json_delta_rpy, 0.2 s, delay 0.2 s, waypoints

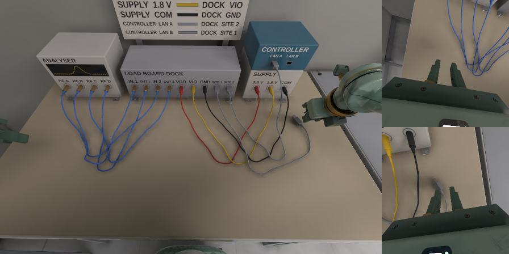R 495 -370 53, 40 -15 -91, 0 -99 16, 22. L 371 404 130, 40 1 -92, 1 -100 0, 26. Base. Head 0 54. Camera 155 0 467, 59 0 -80, 0 -100 0

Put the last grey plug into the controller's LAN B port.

{"right": {"position": {"x": -1.7, "y": 15.4, "z": -3.4}, "rotation": {"roll": -8.5, "pitch": -0.3, "yaw": 18.2}}, "left": {"position": {"x": -0.4, "y": 0.0, "z": 0.1}, "rotation": {"roll": 0.4, "pitch": -0.1, "yaw": 0.0}}, "base": {"forward": 0.3, "left": -0.1, "turn_left": 0.0}, "head": {"pan": 0.0, "tilt": -0.1}}
